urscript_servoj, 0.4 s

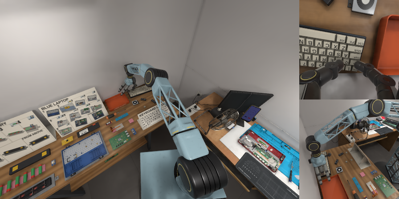R joints -11 78 25 43 -22 63 -91, 911 333 60, -4 8 -100, -47 88 9, 23, tips 0 -24 176, 30 125 157, 0 22 178, -30 124 157. Torso joints 630. Camera 16 197 956, 63 -5 -77, -8 -100 0
servoj([-0.1963, 1.3653, 0.4332, 0.7537, -0.3837, 1.0942, -1.5859])
rq_move(217)
set_thumb([0.000, -0.024, 0.176])
set_index([0.030, 0.125, 0.157])
set_middle([0.000, 0.022, 0.178])
set_ring([-0.030, 0.124, 0.157])
set_torso([0.630])

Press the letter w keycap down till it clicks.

servoj([-0.1981, 1.3807, 0.4315, 0.7416, -0.3836, 1.0909, -1.5883])
set_index([0.030, 0.124, 0.157])
set_middle([0.000, 0.021, 0.178])
